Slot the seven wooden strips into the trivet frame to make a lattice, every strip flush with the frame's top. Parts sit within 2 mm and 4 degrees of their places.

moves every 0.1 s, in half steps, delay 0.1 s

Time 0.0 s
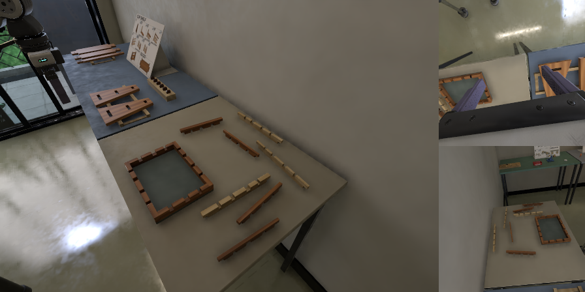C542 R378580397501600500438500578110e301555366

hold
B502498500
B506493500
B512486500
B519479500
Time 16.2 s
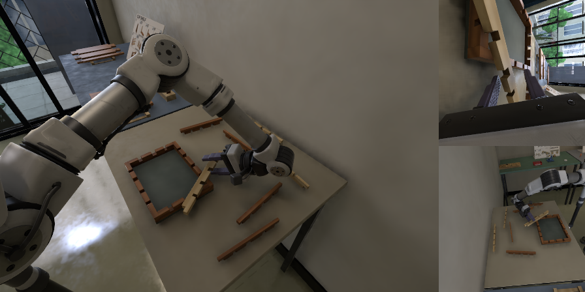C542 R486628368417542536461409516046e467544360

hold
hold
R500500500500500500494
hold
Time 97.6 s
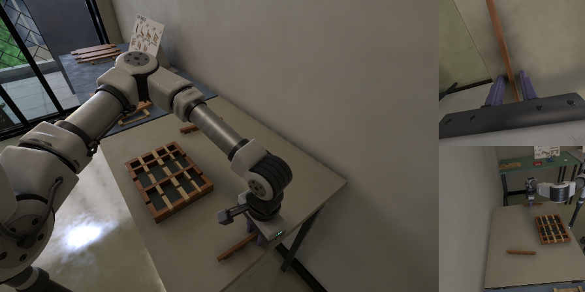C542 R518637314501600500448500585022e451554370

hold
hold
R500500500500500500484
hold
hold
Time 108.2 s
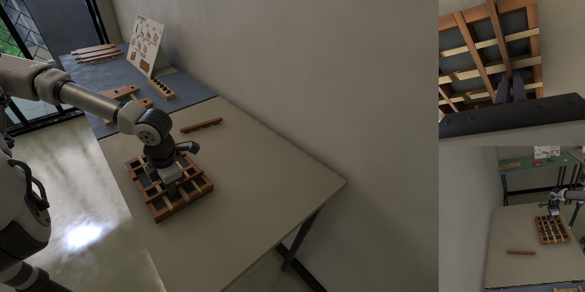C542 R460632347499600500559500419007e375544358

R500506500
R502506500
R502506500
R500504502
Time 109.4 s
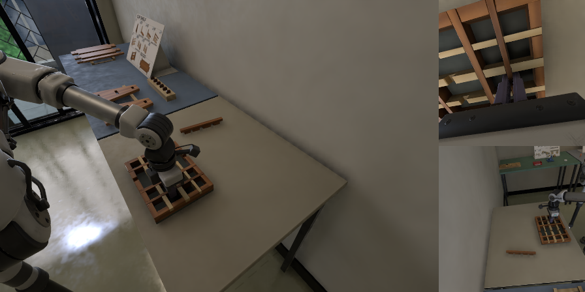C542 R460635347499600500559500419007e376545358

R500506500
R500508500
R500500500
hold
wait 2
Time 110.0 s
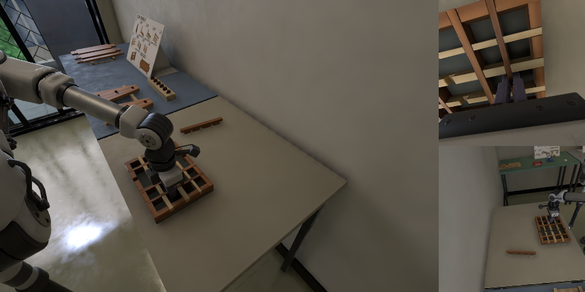C542 R460635347499600500559500419007e376545358

hold
hold
R500500500500500500515
hold
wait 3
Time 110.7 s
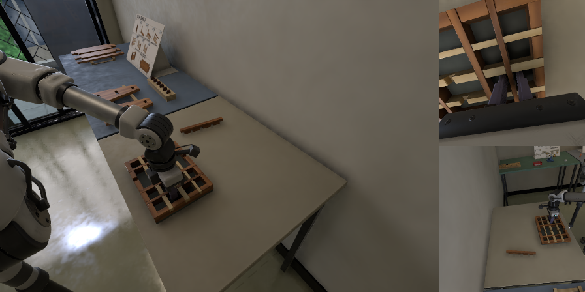C542 R460635347499600500559500419022e376546358

R500498500
R500494500
R498484500
R498476498
R500472498
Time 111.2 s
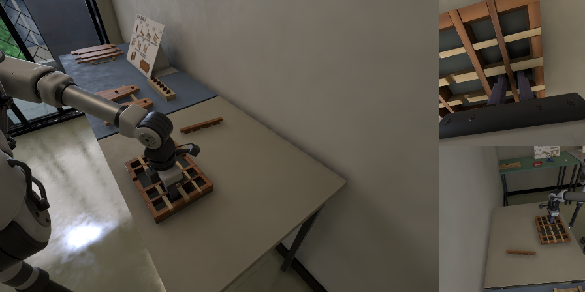C542 R460633347499600500559500419022e376545358

R500472498
R500478500
R500484502
hold
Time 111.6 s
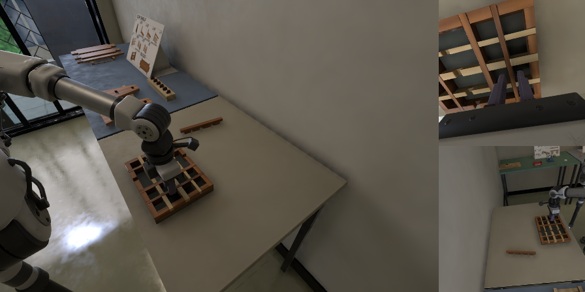C542 R460628347499600500559500419022e375541356

hold
hold
R501498504
R504494511
R506492520
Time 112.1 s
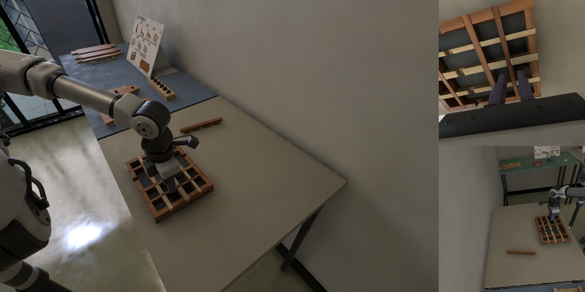C542 R460627347499600500559500419022e374541356

R508488530500502500512
R510486543
R511484555500504500500
R515488568500504500500
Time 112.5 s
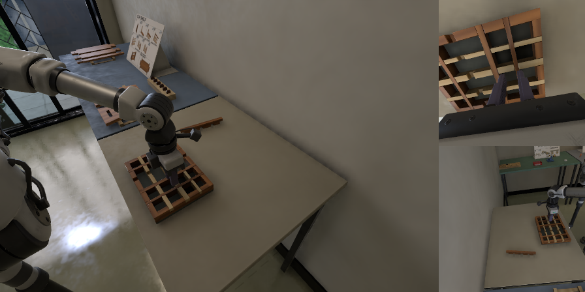C542 R462625353499600500558500419022e375541356

R519490577500504500500
R522494584500504500500
R523496588502506500500
R521498590502506500500
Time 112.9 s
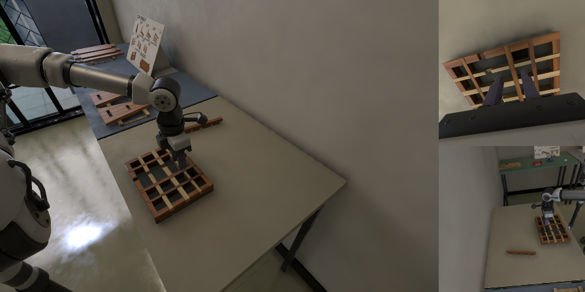C542 R465622368499600499556500417034e378542359

R519500591500506500500
R519500589
R521502588502504500500
R521502588502506500500
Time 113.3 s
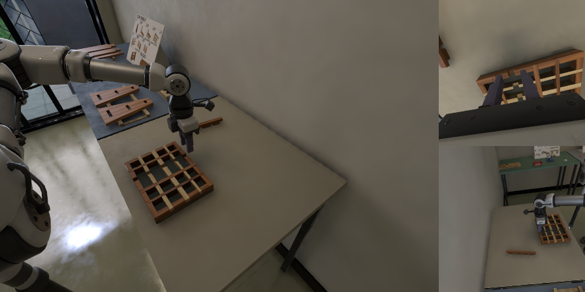C542 R470622386499600499553500415034e384545363

R521500588
R521500588500504498500
R522500586502506498500
R521500588502506500500
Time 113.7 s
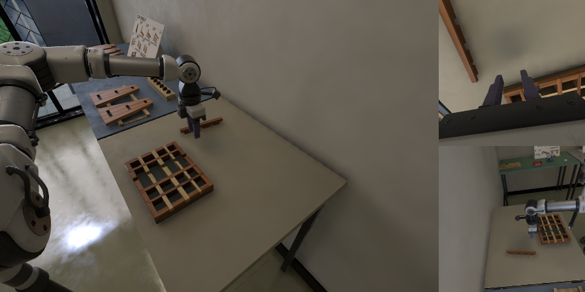C542 R474622404499600499550500413034e393548367

R521500588502504500500
R521500588500504500500
R520500584502506498500
R518506575
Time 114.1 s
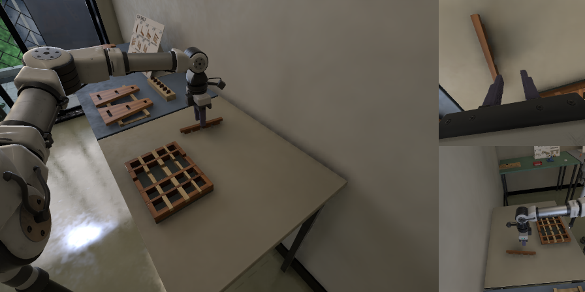C542 R478622422499600499547500412034e404552372

R515514560502504500500
R509526536
R505532515
R501528504
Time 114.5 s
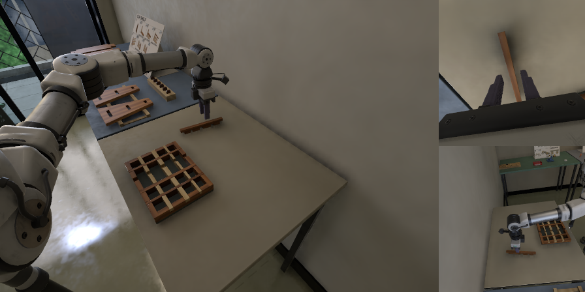C542 R481625434499600499544500410034e414557374

R500518502
hold
hold
R500500500
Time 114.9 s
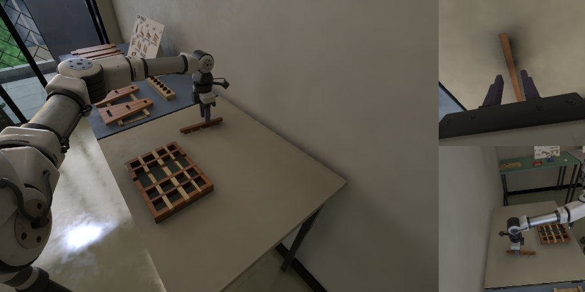C542 R481629435499600500544500410034e415559374

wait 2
R500502498
R500506498
R500512498
R500516500
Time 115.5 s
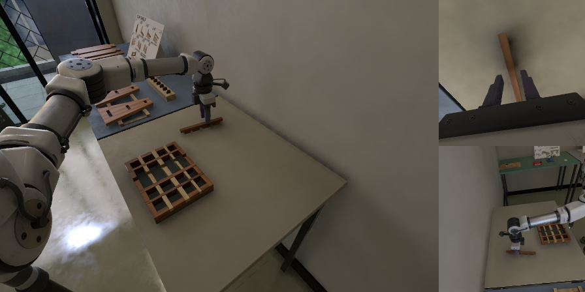C542 R481630435499600500544500410034e415559374

R500524498
R500528498
R500526498
R500520502
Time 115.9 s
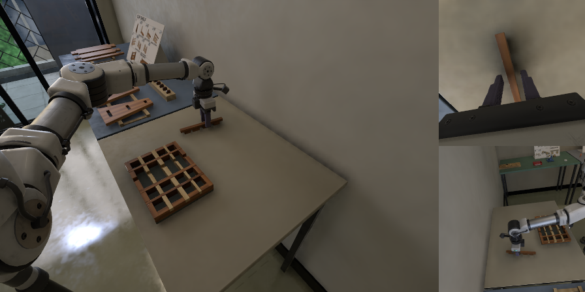C542 R482635434499600500544500410034e415561374

R500514502
R500508500
R500504500
hold
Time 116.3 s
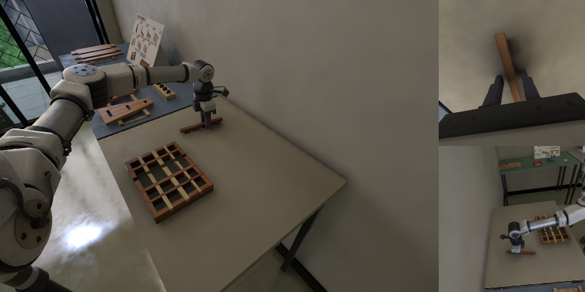C542 R482637434499600500544500410034e415563374

R498500500500500500488
hold
R500500500
hold
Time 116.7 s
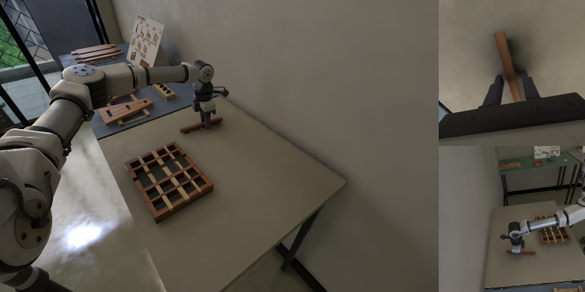C542 R481637434499600500544500410030e415563374

hold
hold
R500500500500500500478
hold
hold
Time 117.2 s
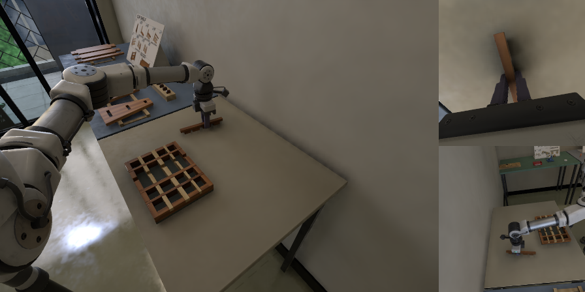C542 R481638434499600500544500410013e415563374

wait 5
R500494500
R500488500
R500476500
R500466500
